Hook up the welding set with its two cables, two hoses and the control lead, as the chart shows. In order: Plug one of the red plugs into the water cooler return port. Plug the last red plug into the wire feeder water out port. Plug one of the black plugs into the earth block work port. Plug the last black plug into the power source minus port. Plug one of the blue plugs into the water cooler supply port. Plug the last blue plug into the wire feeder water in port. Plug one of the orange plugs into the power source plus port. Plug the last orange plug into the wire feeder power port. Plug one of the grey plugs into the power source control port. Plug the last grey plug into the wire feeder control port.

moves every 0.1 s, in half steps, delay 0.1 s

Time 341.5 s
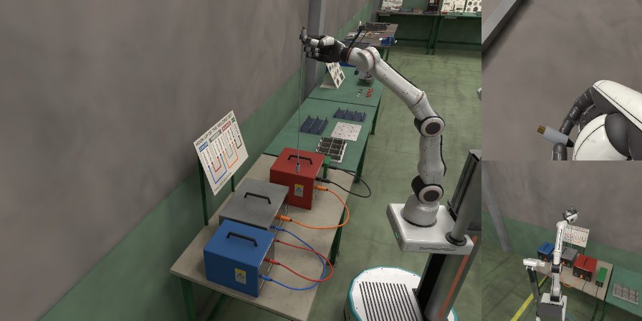C532 R559583630403478490488507599004t525548654i526582656m509564589r486561579l469560572e702669594

hold
hold
hold
hold
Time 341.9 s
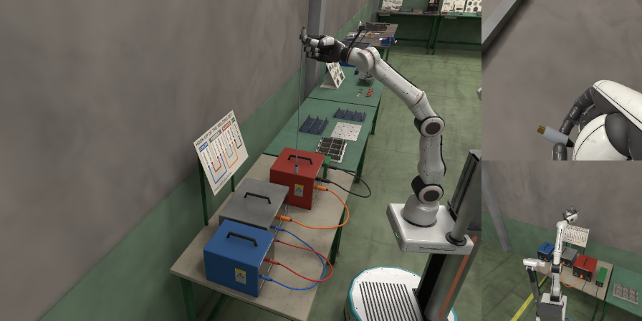C532 R559583630403478490488507599004t525548654i526582656m509564589r486561579l469560572e702669594

hold
hold
hold
hold
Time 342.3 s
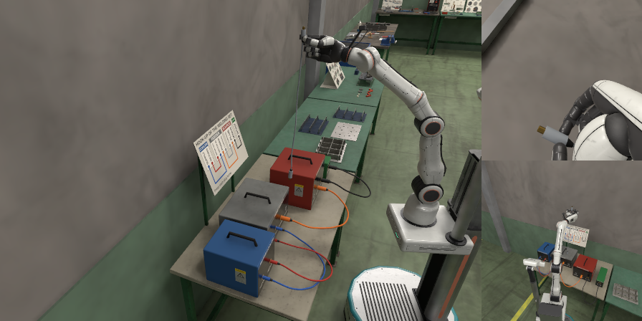C532 R559583630403478490488507599004t525548654i526582656m509564589r486561579l469560572e702669594

hold
hold
hold
hold
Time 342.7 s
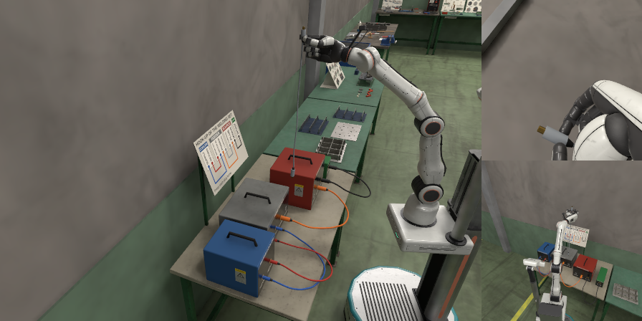C532 R559583630403478490488507599004t525548654i526582656m509564589r486561579l469560572e702669594

hold
hold
hold
hold
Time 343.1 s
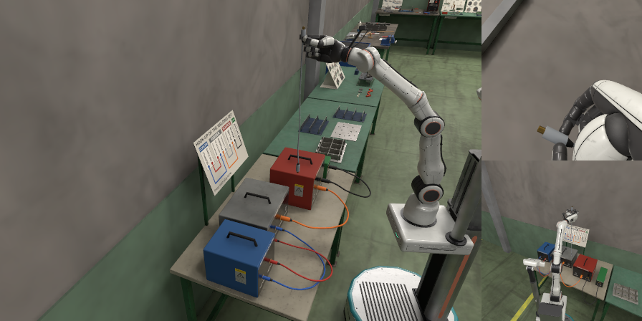C532 R559583630403478490488507599004t525548654i526582656m509564589r486561579l469560572e702669594

hold
hold
hold
hold
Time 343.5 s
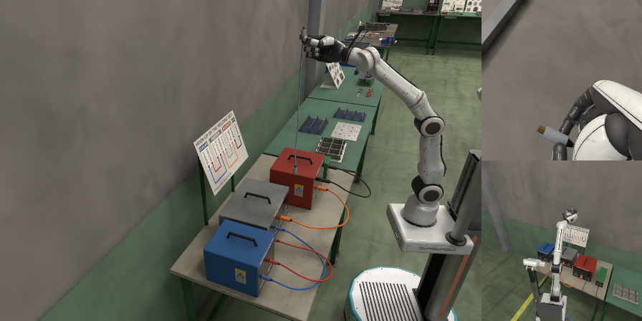C532 R559583630403478490488507599004t525548654i526582656m509564589r486561579l469560572e702669594

hold
hold
hold
hold
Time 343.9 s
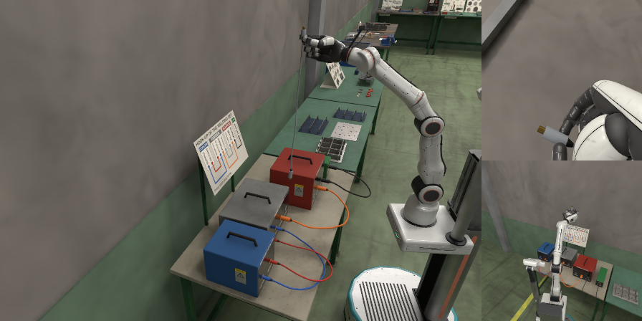C532 R559583630403478490488507599004t525548654i526582656m509564589r486561579l469560572e702669594

hold
hold
hold
hold
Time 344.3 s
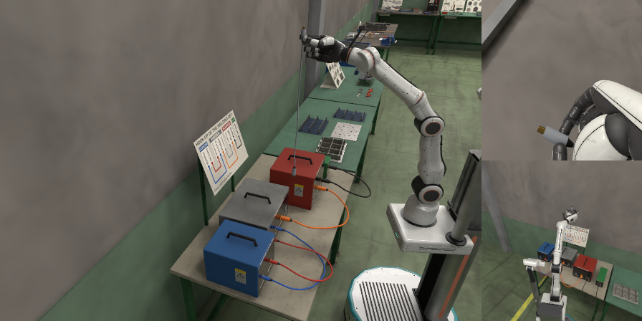C532 R559583630403478490488507599004t525548654i526582656m509564589r486561579l469560572e702669594

hold
hold
hold
hold
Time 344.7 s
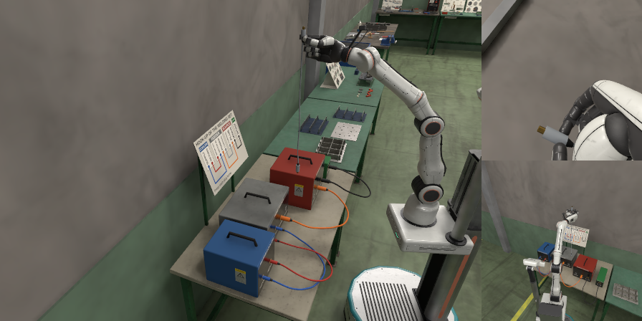C532 R559583630403478490488507599004t525548654i526582656m509564589r486561579l469560572e702669594

Rt501518492i504480487
hold
hold
hold
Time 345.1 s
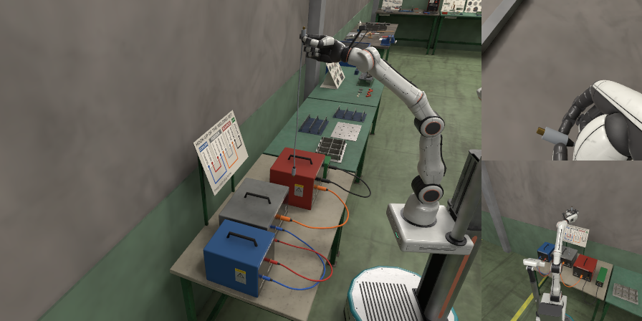C532 R559583630403478490488507599003t523548654i528582655m509564589r486561579l469560572e702669594

hold
hold
hold
Rt504519492i502481488
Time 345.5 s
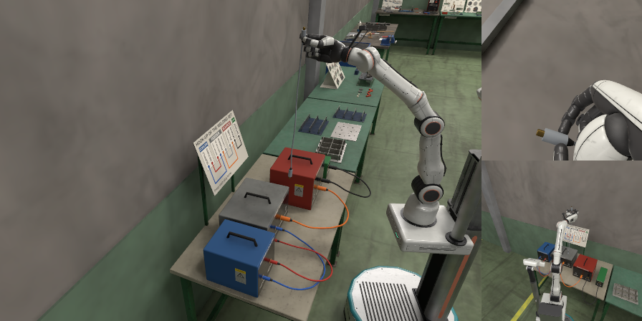C532 R559583630403478490488507599003t523548654i528582655m509564589r486561579l469560572e702669594

hold
hold
hold
hold
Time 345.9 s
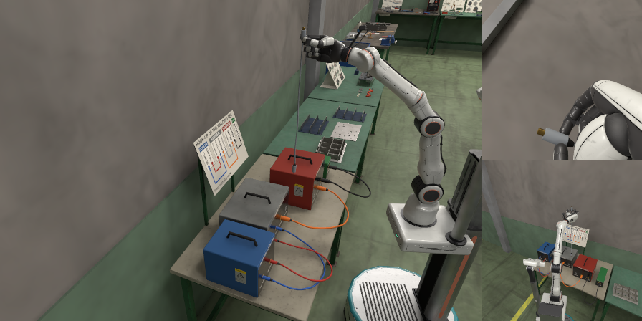C532 R559583630403478490488507599003t523548654i526582655m509564589r486561579l469560572e702669594

hold
hold
R504502500500504500500
R506508501500506500500
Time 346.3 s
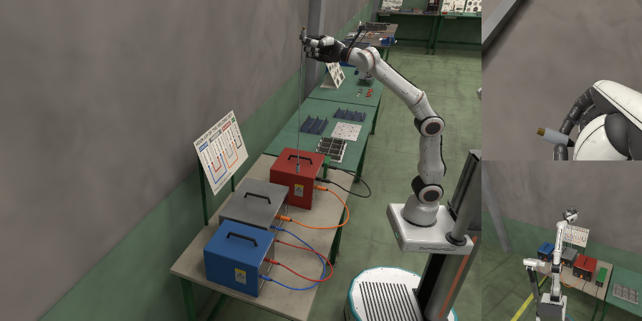C532 R559583630403478490488507599003t523548654i526582655m509564589r486561579l469560572e702669594

R506516501500510500500
R508520501500514500500
R507524499500518500500
R508530497498522499500
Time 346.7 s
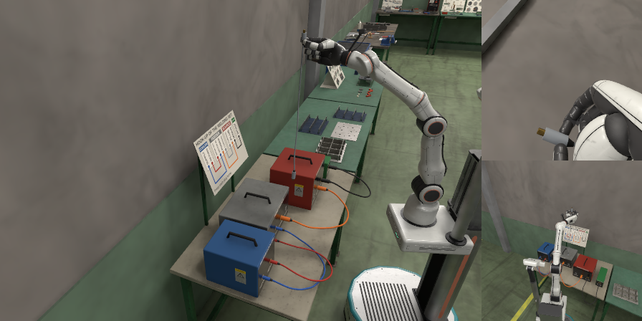C532 R560587630402478497495507600003t523548654i526582655m509564589r486561579l469560572e704668593

R510538498498526499500t505519491i504482489
R509542500499530502500
R509546500499534502500
R505554498500536500500
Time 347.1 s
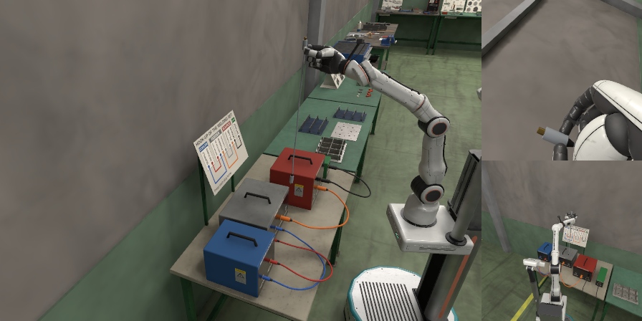C532 R562595631404478515514507599004t524548654i526582655m509564589r486561579l469560572e705668591

R505562498500536500500
R503576497500534500500
R503588497499532502500
R501600498499532502500
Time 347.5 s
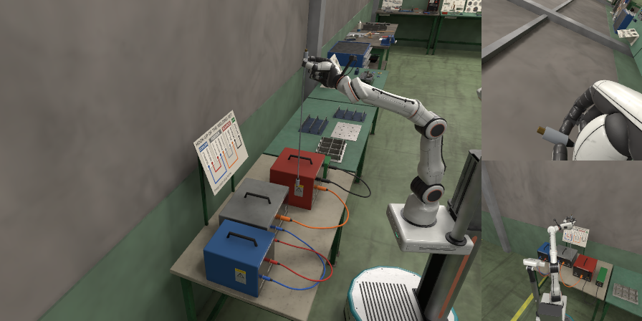C532 R564608631410478539538506592004t524548654i526582655m509564589r486561579l469560572e701669589

R499604497500532500500
R499604497498532499500
R503604497497532501500
R513604495500530500500
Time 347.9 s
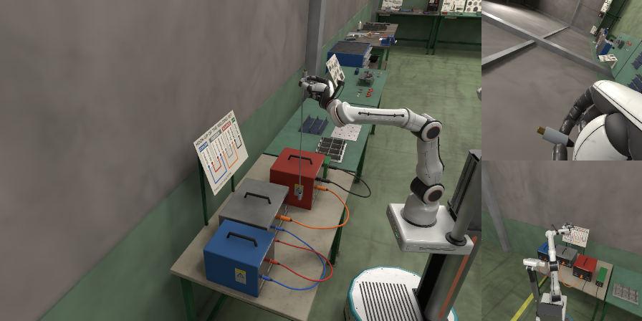C532 R565630631421478558558506581004t524548654i526582655m509564589r486561579l469560572e694671586

R530596492501520498500
R547588488499510497500
R570572485498506499500
R582560482499506497500
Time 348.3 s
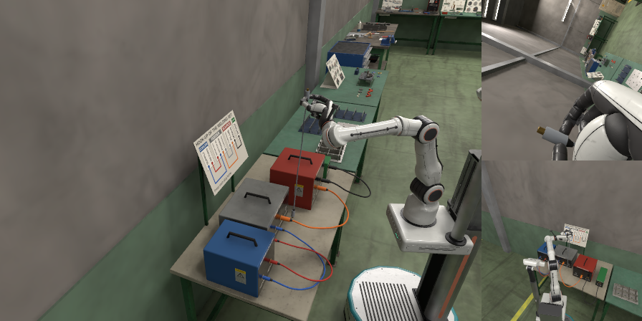C532 R571651629430478568569504572004t524548654i526582655m509564589r486561579l469560572e694671585

R589554478498506495500
R589554478495504491500
R588552480495504491500
R588550480494504493500
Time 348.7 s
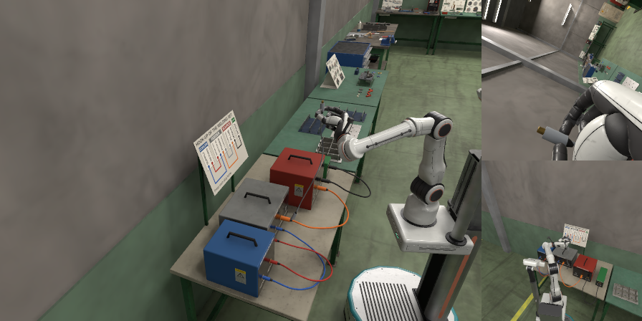C532 R589664623430481569570502571004t524548654i526582655m509564589r486561579l469560572e708668588

R585556481494504493500
R582562484493504490500
R574570487489506486500
R565578492484508482500
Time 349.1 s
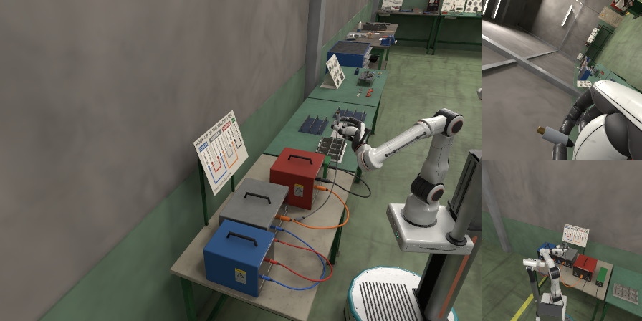C532 R608676619430487570571500571004t524548654i526582655m509564589r486561579l469560572e721667592

R552586497483508479500
R544592504481508478500
R537596514479508478500
R535594524478508475500
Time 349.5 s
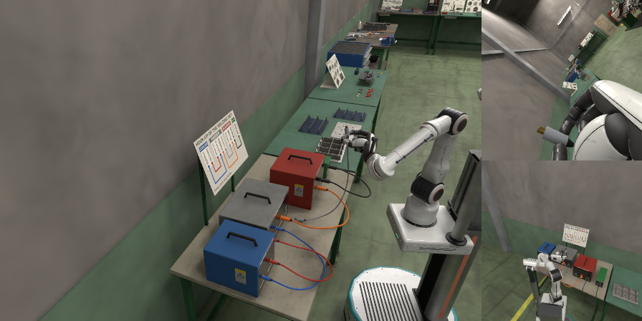C532 R620695617433505574574498568004t524548654i526582655m509564589r486561579l469560572e726667594

R532588536479508473500
R531584542477506472500
R530580546477506472500
R529574548477506472500
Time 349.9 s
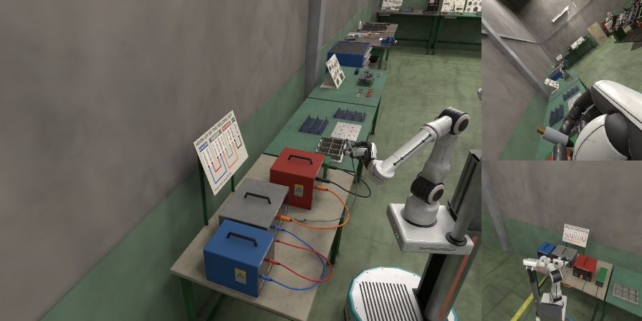C532 R627716624439527575576493564004t524548654i526582655m509564589r486561579l469560572e728667595

R525568546479504473500
R522564543480504476500
R520562538482504477500t504520491i504482490
R521562536482504477500
